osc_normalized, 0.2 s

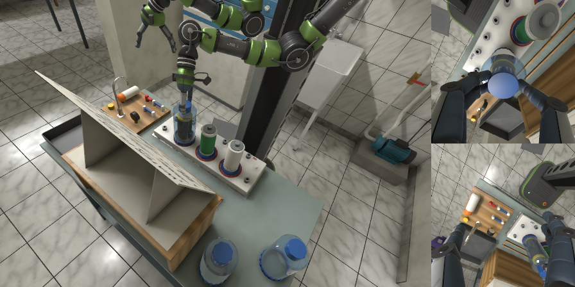R 319 -420 304, 0 0 -100, -61 79 0, 126, tips 0 -75 145, 12 74 146, -12 74 146. L 443 -143 226, 0 0 -100, 84 54 0, 41, tips 0 30 145, 12 -28 146, -12 -27 146. Base. Camera 907 275 750, -57 -32 -76, -60 79 12

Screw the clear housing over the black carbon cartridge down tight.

[0.000, 0.000, 0.000, 0.000, 0.000, 0.000, -1.00, 0.000, 0.000, 0.000, 0.000, 0.000, 0.000, 0.000, 0.000, 0.000, 0.005, -0.001, -0.001, -0.005, -0.002, -0.361, 0.59, 0.000, 0.000, 0.000, 0.000, 0.000, 0.000, 0.000, 0.000, 0.000, 0.000, 0.000, 0.000]
